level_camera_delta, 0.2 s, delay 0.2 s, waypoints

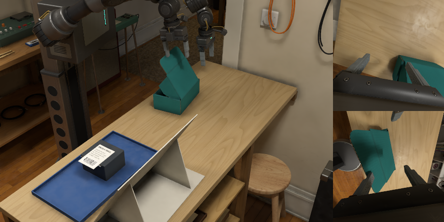R 37 773 1579, 16 98 -8, 88 -18 -44, 84. L 185 867 1721, 10 99 -5, -44 0 -90, 100. Base. Camera 1879, -1 56 83, 100 1 0

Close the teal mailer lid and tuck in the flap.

R488515506500499499508 L495513469499500499500 B500500500
